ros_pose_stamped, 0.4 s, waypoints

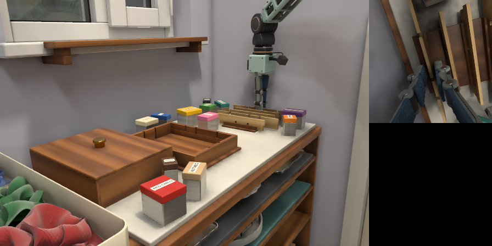R 579 -308 835, 0 0 -100, 0 100 0, 17. Camera 112 670 1080, 62 -74 -27, -77 -64 -3
pose: {position: {x: 0.5794, y: -0.3079, z: 0.8348}, orientation: {x: -0.001, y: 1.000, z: -0.002, w: 0.001}}
gripper: {position: 0.0170}

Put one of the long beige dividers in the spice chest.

pose: {position: {x: 0.5794, y: -0.3078, z: 0.8349}, orientation: {x: 0.002, y: 1.000, z: 0.000, w: 0.003}}
gripper: {position: 0.0001}
